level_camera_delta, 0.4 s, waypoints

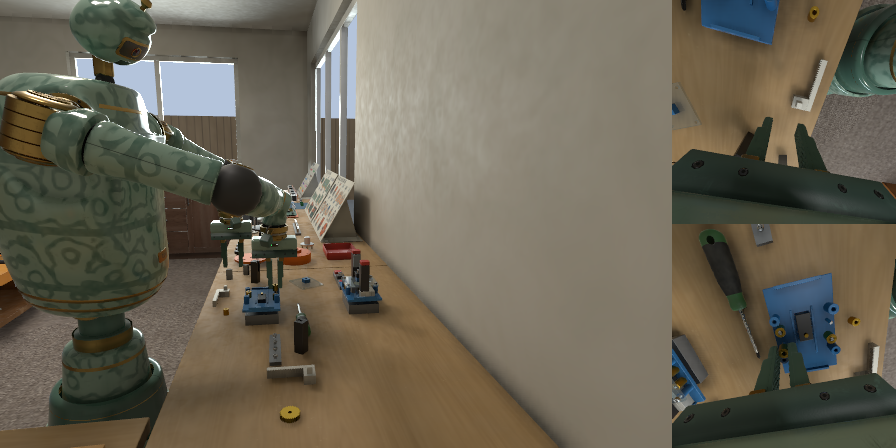R -153 356 996, 0 100 0, -99 0 -16, 13. L -294 343 1130, 0 100 0, -99 0 -16, 32. Base. Camera 1216, 0 20 98, 100 -1 0

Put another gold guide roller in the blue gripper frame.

R500502501499500501487 L500500500 B500500500
